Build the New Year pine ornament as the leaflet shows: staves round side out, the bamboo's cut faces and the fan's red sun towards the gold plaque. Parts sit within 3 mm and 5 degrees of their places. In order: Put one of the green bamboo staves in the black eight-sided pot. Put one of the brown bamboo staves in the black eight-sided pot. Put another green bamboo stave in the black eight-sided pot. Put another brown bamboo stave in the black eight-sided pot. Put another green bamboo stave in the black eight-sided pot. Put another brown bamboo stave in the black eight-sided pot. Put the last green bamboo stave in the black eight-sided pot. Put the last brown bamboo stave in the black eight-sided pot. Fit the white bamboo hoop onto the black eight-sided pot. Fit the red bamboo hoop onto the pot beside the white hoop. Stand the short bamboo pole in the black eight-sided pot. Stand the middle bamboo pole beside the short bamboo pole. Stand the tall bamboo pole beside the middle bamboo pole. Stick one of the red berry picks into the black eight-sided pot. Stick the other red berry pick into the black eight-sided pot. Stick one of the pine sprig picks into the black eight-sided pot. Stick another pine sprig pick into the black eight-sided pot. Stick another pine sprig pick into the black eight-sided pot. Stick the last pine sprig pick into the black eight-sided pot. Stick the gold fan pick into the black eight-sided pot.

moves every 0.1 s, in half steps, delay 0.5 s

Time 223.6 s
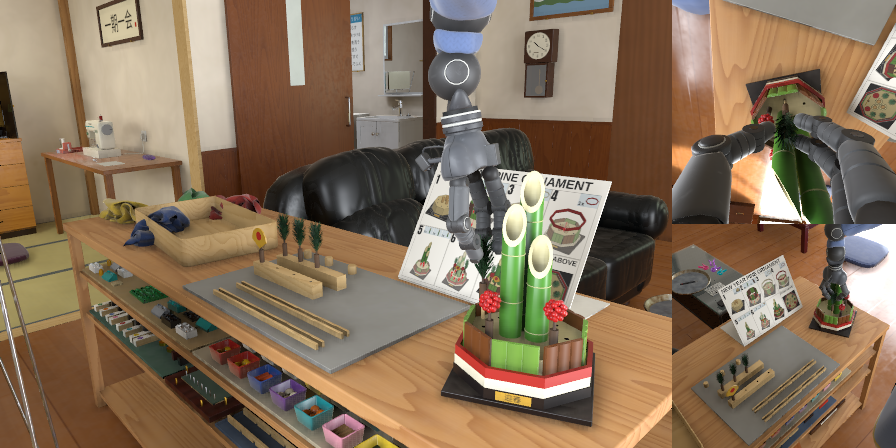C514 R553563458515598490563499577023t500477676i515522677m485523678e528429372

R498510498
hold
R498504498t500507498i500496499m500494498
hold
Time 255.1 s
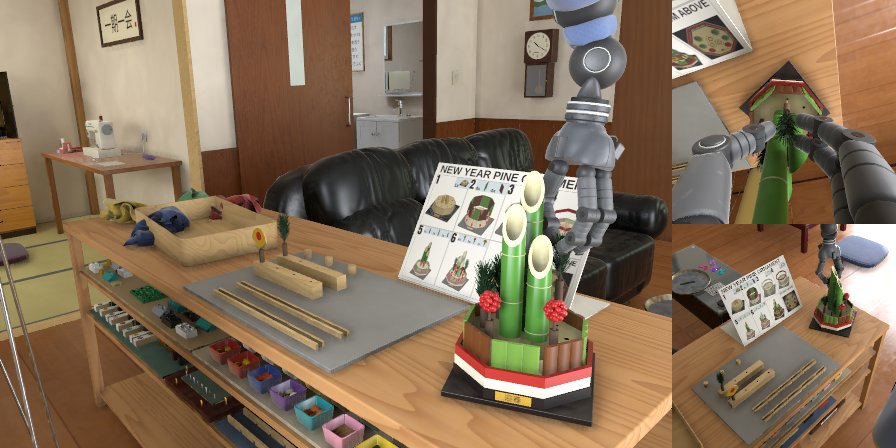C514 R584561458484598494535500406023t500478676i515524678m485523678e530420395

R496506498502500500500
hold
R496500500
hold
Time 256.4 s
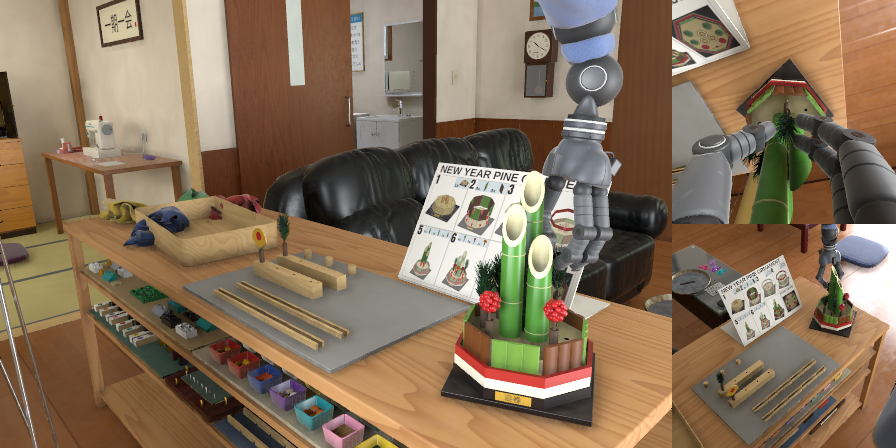C514 R583567458484599495535501406023t500478676i515524678m485523678e530426394

Rt500501500i500499500m500499500
Rt500499500i500501500m500501500
Rt500498500i500502500m500502500
R496500500t500496500i500504500m500503500
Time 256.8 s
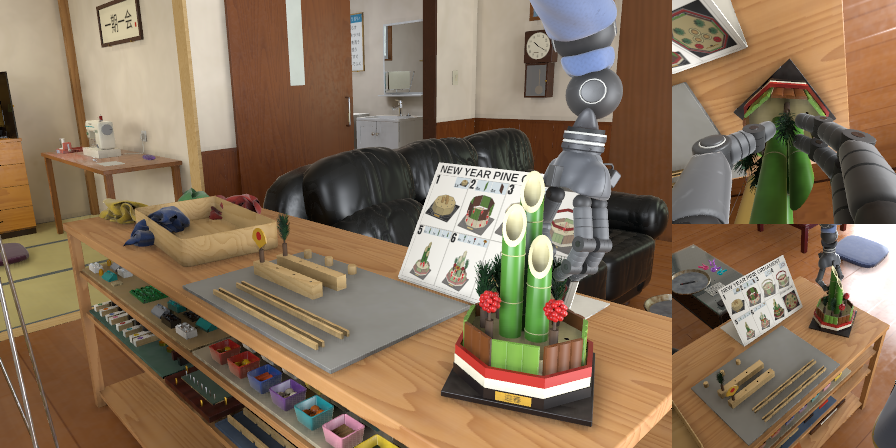C514 R583571458484599495535501406023t500478676i515523677m485523677e530429395

Rt500496500i500505500m500504500
Rt500493500i500505500m500505500
Ri500503500m500503500
Rm500502500
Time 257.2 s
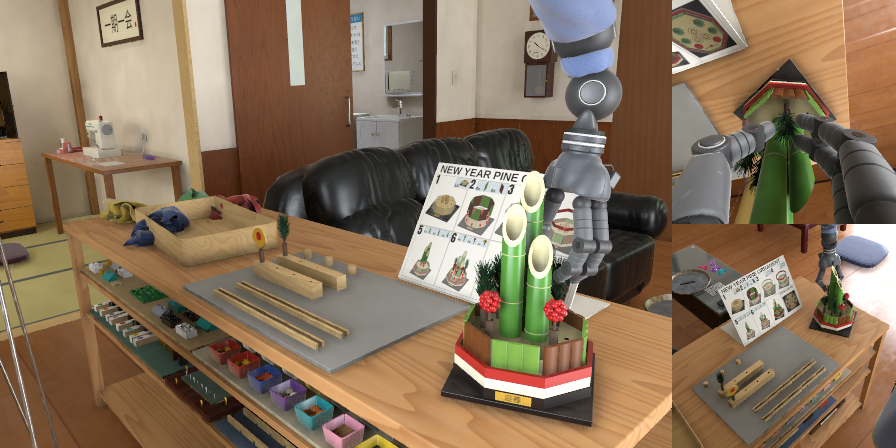C514 R583572458484599495535501406026t500476676i515525678m485525678e530429396

hold
hold
hold
R498474500
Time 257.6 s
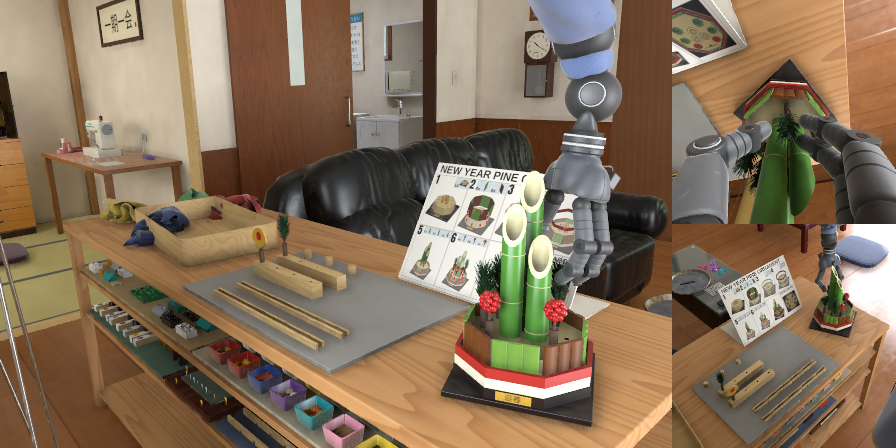C514 R583572458484599495535501406037t500470676i515530678m485529678e530429395

R498446500
R506416503
R513400511t500498500i500503500m500503500
R511392533
R499402554
R469442583498498502500
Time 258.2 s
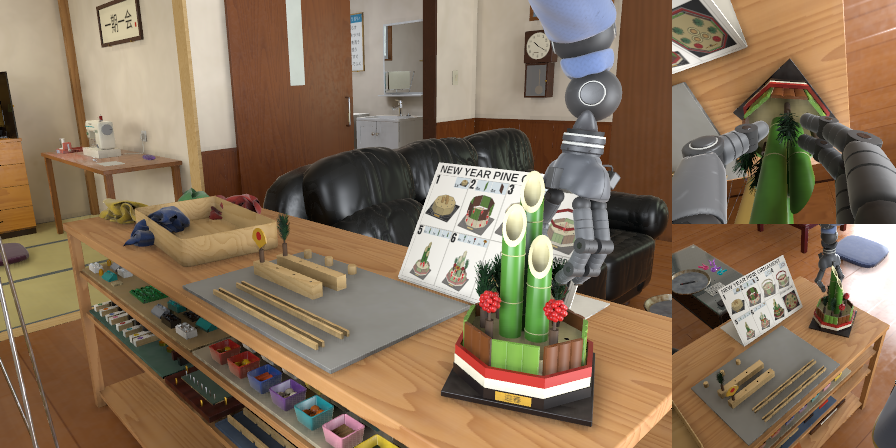C514 R583570458484599495535501406039t500468676i515530678m485530678e530428395

R443486601
R427514611496498502500e501512578
R425518609498498502500e495516581
R421516609e492518575
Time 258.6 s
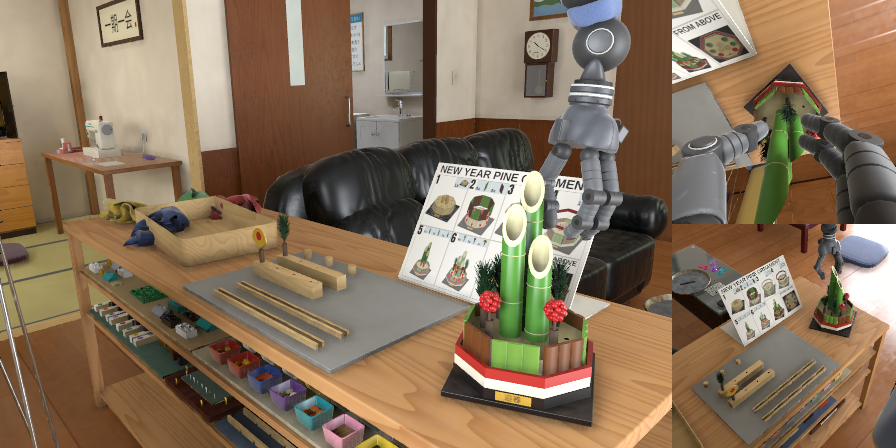C514 R586549462484599495535501406042t500467676i515532678m485532678e530416395

R421516605500498502500
R419514603500498502500
R417514604500498502500
R412518600500498502500
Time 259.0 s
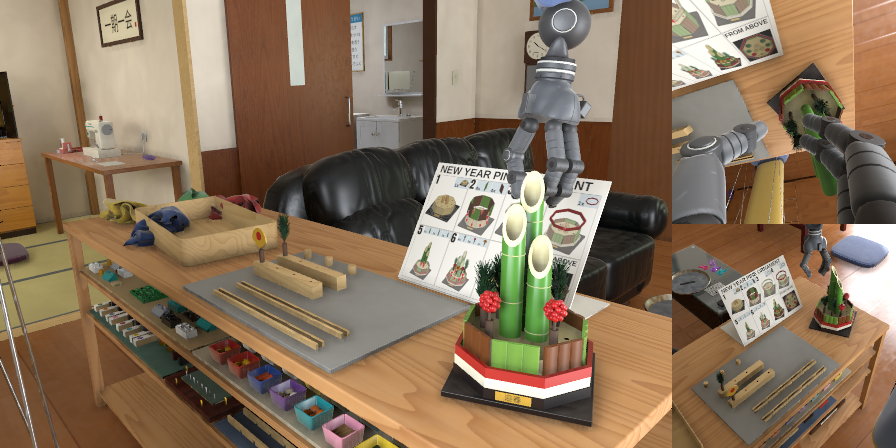C514 R575546483483598493536500407043t500467676i515533678m485533678e530416410

R412516598500498502500
R410516594500498502500
R410518592500498502500
R408516594500498502500
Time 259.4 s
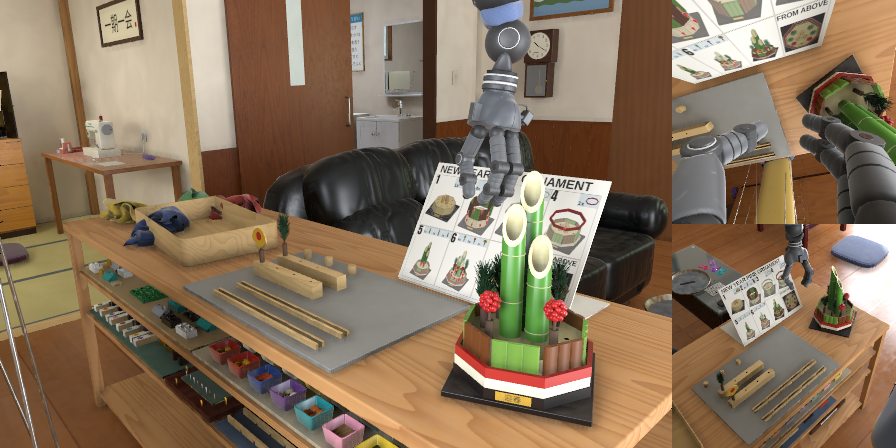C514 R558550505482598493537500407043t500467676i515533678m485533678e528420425

R406518593500498502500
R404516591500498502500e469522579
R401516589500498502500e465520579
R401516587
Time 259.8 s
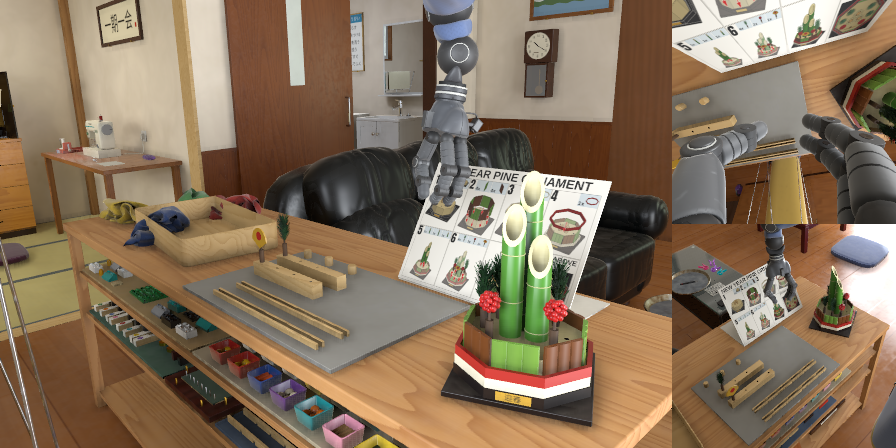C514 R540554525481598492539500408043t500467676i515533678m485533678e524425441

R399520585500498502500
R399514583
R397516581500498502500
R395516579
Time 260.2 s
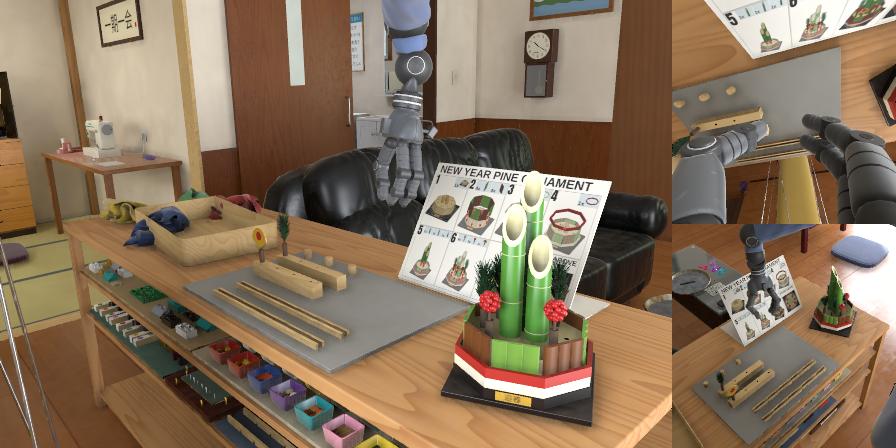C514 R523558542479597491540500408043t500467676i515533678m485533678e519428454

R392516578500498502500
R392516576
R394516574500498500500
R405514562500498500500
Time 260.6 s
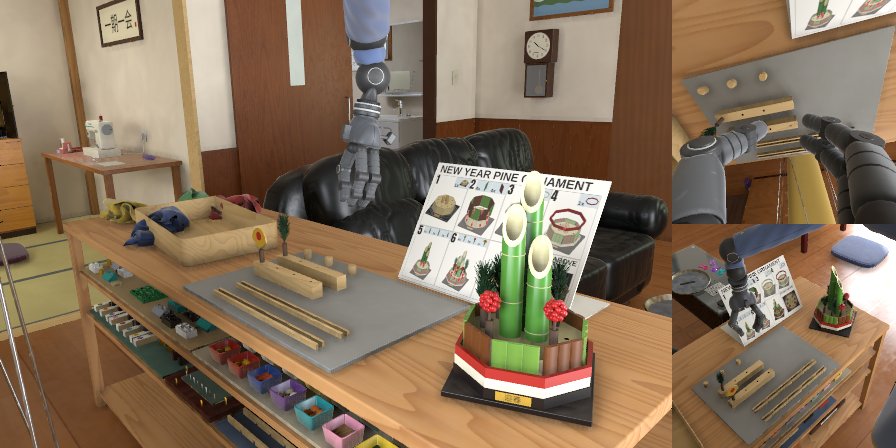C514 R499562563478597490541500409043t500467676i515533678m485533678e507434475

R420512553
R443508537
R462504523502498502500
R481500512
